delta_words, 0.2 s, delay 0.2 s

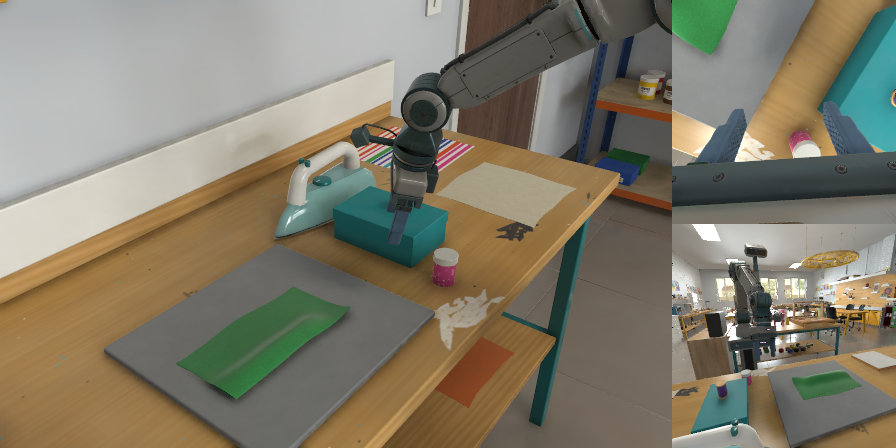R 96 513 919, -17 97 17, 6 -16 99, 74. Camera 659, 0 49 87, 100 0 0

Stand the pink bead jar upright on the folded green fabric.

R right 66 up 1 away 16 tipnear 4 cw 16 tipleft 1 open 7
